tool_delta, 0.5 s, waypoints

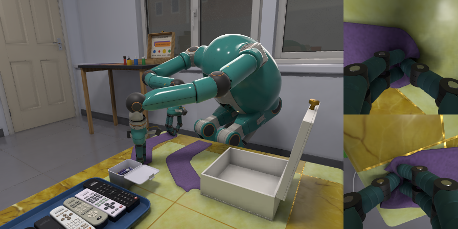R -6 393 1062, -13 99 -11, -76 -16 -63, 0, tips 0 -10 146, 12 4 148, -12 4 148. L -131 394 778, -3 98 17, 10 18 -98, 0, tips 0 9 146, 12 -4 148, -12 -3 148. Base. Camera 413, -1 27 96, 100 3 0

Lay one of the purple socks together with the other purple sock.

R503512458502500500500t500534476i500470482m500470482 L502498455497500499501t500466477i500530482m500529482 B500500500
